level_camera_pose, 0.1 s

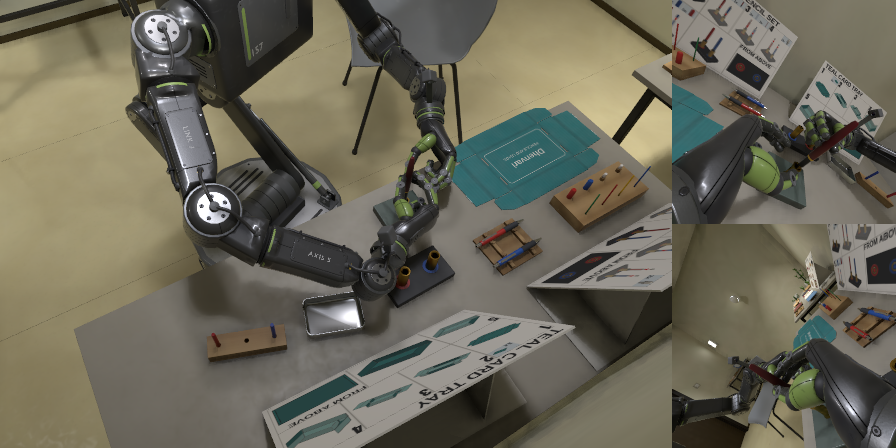R 164 767 598, -13 0 99, 99 -1 13, 9, tips 15 34 125, 24 58 126, 7 58 126, -10 43 56, -22 42 51. L 195 819 642, -57 31 -76, -80 0 60, 34, tips 15 -22 124, 23 -71 126, 6 -71 125, -10 -40 66, -22 -39 59. Base. Camera 1640, 2 84 54, 100 -3 0
R541692399487500599599499513009t500500500i500500500m500500500r500500500l500500500 L549705411443531424420500560034t500500500i500500500m500500500r500500500l500500500 B500500500

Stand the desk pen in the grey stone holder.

R541692400487500599599500513000t501513496i499494498m499492496l501499500 Lt500501500i500499500m500499500
